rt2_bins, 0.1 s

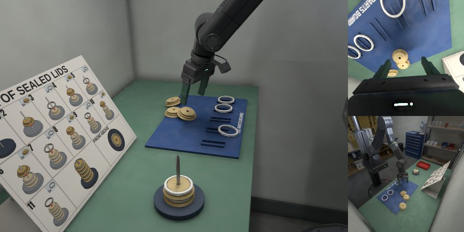R 623 -34 872, 24 -11 -96, 38 93 -1, 84. Base. Camera 386 800 1226, 31 -84 -44, -94 -33 -4

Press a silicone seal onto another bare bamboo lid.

0 134 119 116 128 126 126 61 128 128 128
